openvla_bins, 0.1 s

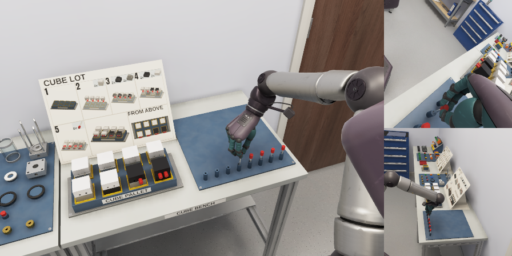R 158 78 991, 2 76 65, -79 41 -45, 3, tips 15 38 124, 24 56 125, 6 55 125, -10 41 57, -21 40 52. Base. Camera 1602, -2 -76 -65

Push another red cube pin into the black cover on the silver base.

123 126 120 135 128 123 0 128 128 128 128 128 128 128 128 128 128 128 128 128 128 128 128 128 128
